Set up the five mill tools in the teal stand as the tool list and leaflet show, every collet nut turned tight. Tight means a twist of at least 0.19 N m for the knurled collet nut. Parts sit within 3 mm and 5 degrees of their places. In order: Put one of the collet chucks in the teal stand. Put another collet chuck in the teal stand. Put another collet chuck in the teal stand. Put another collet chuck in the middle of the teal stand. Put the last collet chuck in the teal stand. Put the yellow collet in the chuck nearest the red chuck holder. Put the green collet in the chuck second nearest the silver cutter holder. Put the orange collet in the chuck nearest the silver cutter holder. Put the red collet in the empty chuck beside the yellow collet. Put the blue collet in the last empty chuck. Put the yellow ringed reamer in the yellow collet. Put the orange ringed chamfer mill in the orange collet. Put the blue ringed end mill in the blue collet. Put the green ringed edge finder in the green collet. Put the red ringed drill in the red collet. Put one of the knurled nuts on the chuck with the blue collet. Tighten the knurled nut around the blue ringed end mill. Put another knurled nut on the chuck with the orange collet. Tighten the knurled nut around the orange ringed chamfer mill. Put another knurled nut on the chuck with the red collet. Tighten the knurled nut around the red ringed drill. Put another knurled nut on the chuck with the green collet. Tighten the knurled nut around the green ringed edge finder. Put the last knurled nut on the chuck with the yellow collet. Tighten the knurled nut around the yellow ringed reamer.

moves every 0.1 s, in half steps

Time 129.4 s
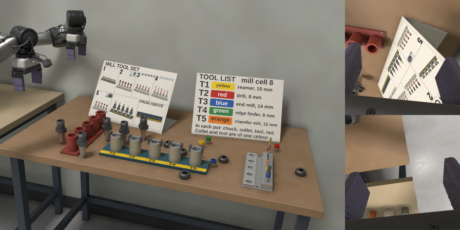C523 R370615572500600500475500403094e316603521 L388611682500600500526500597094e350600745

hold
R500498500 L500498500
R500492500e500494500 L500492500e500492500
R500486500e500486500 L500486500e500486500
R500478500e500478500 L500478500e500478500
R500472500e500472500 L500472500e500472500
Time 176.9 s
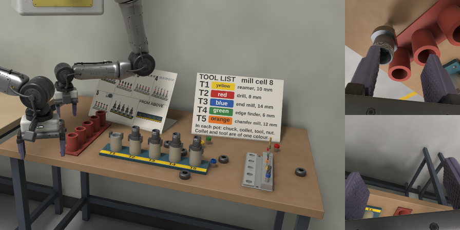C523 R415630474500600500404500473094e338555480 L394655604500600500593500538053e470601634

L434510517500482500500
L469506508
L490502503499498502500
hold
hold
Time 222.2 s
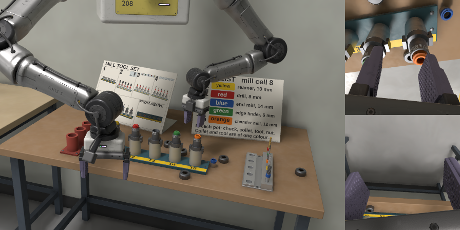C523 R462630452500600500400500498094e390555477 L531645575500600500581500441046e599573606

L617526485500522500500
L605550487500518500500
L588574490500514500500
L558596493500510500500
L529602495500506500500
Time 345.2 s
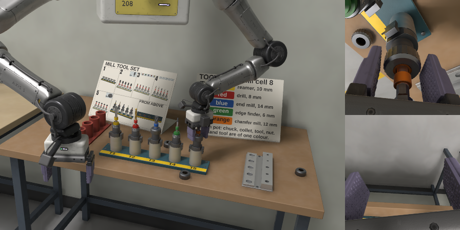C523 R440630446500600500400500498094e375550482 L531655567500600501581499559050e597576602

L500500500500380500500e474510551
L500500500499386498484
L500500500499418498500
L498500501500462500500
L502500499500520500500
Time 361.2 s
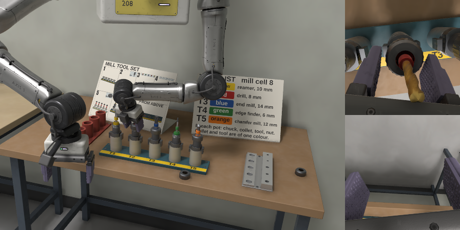C523 R440630446500600500400500498094e375550482 L468654582521592535586500450050e542603574

L506502499500382500500e562496594
L507502501498388501484
L507502501498426501500
L501500502498476501500
L494500497498538501500
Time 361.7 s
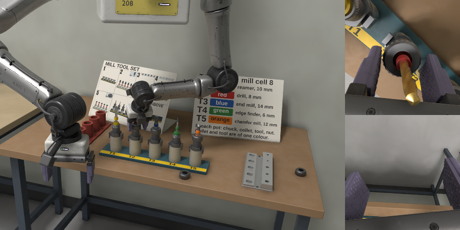C523 R440631446500600500400500498094e375550482 L470655582487592538595500532047e552601592

L492500498500584500500e461510419
L493500499500610500500
L491500500500618500500
L492500502500620500500
L493500504501612502514e438490422
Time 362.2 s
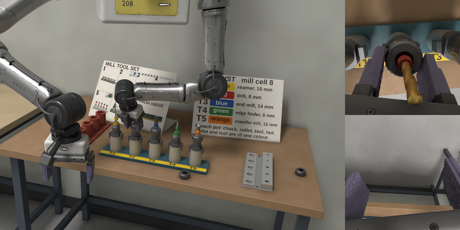C523 R440630446500600500400500498094e375550482 L469654582523592533583500444042e539602571

L495500503501574502508
L498500501500526500500
L499500498500466500500
L503500496501418502500
L508502498501390502500
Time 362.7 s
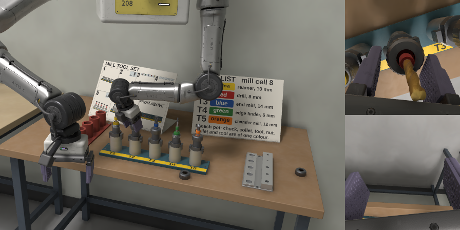C523 R440630446500600500400500498094e375550482 L468654582524592533581500441050e538602570

L509502500500384500500e563504584
L507500501500382500500e560498590
L506500499500390500484
L505500502500428500500
L501500502500476500500
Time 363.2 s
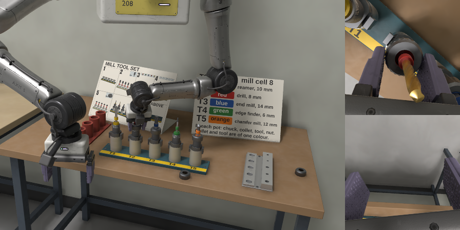C523 R440631446501600500400501498094e375550482 L470654582487591539595500531042e552601592

L496502500500536500500
L494502501498584501500e462508420
L492502502498610501490
L492502502500618500500
L494502506500620500500
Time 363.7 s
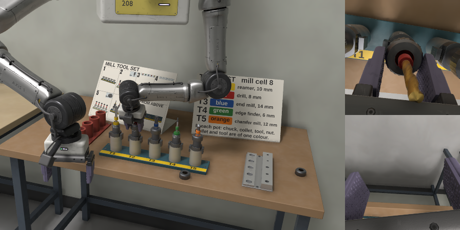C523 R440630446500600500400500498094e375550482 L469654582515592537593500464042e543603575

L494502506500614500515e438490422
L497502504500576500508
L499502503502526499500
L502500499501464502500
L503500498501416502500
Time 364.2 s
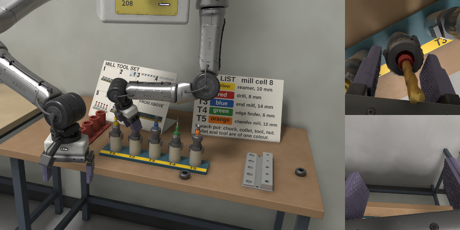C523 R440630446500600500400500498094e375550482 L468655582529591528569500427050e536602566

L508500498500390500500e561508571
L508500498500384500500e562504582
L506500499500382500500e562498594
L507502501500390500484
L505502502500428500500
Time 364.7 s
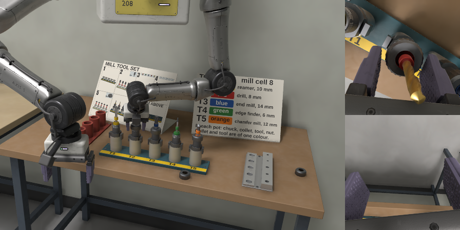C523 R440630446500600500400500498094e375550482 L470655582492591540598500520050e551602588

L502500499498476501500
L495500498498536501500
L493500499500584500500
L491500500500610500500e447506401
L492500502500618500500e440500401
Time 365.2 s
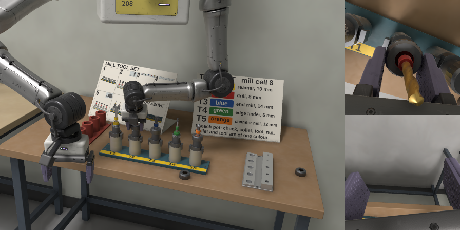C523 R440630446500600500400500498094e375550482 L469655582506592540599500484041e546603580

L492500502500620500500e435496408
L493500504500612500514e437492425
L495500503500574500509
L498500501500528500500
L500500500501466502500
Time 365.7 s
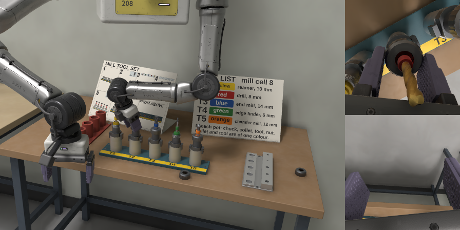C523 R440630446500600500400500498094e375550482 L468655582532592524561499421043e534601565

L503500498501416502500
L508500498502390499500
L508500498500384500500e562502582
L506500499500382500500e562496589
L507502501500390500484
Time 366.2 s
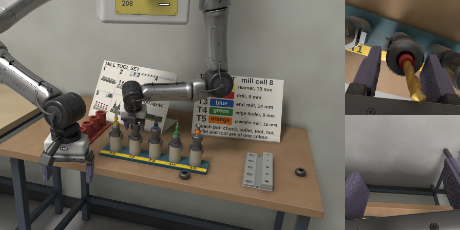C523 R440630446500600500400500498094e375550482 L469654582500591541600500501050e548602583

L505502502500426500500
L501500502498476501500
L495500498498538501500
L494500497498586501500
L492500498500610500500e449506400
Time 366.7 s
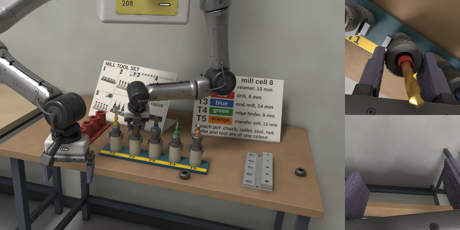C523 R440631446500600500400500498094e375550482 L470655582499592540600500504042e548602585

L491500500501618502500
L492500502501620502490
L493500504501612502514
L495500503501574502508
L496500500501534502500
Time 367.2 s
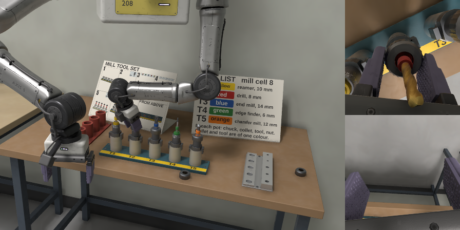C523 R440630446500600500400500498094e375550482 L468655582531591526565500424042e534601566

L497500499
Le497498490
hold
hold
hold
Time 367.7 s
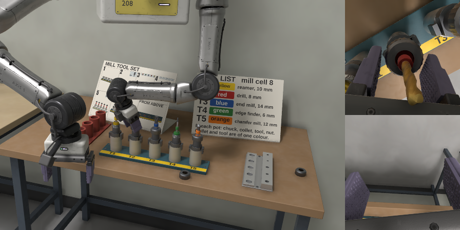C523 R440630446500600500400500498094e375550482 L468655582532591524560500420050e534601564

hold
L502500499500456500500
L503500498500412500500
L511500499499388498500
L508500498499382498500e563504584
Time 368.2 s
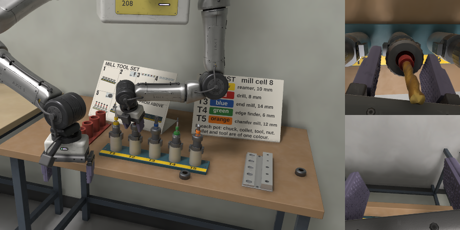C523 R440630446500600500400500498094e375550482 L469655582513591538595500469050e542602574

L506500499500382500500e562498589
L506502499500390500484
L507502501500428500500
L503500501498476501500
L495500498498536501500
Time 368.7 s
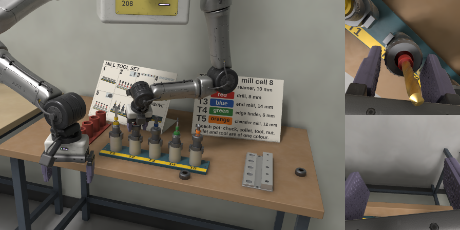C523 R440630446500600500400500498094e375550482 L470655582488592539596500529046e552601592

L493500499500584500500
L491500500500610500500e447506401
L492500502500618500500e440500401
L493500504501620502500e436494410
L493500504501612502514
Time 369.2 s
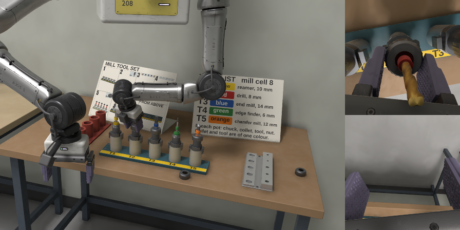C523 R440630446500600500400500498094e375550482 L469655582526592531577500436042e539602570

L495500503500576500508
L498500501500526500500
L502500499501464502500
L503500498501416502500
L508500498502392499500e560508570
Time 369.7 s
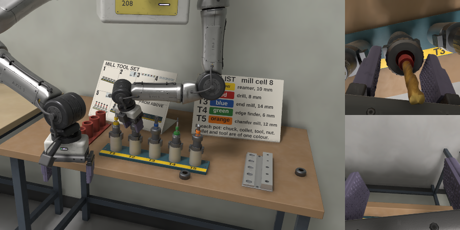C523 R440630446500600500400500498094e375550482 L468655582520592535587500450050e539602570

L506500499500384500500e561502580
L508500498500382500500
L508502502500390500484
L505502502500428500500
L500500500498476501500
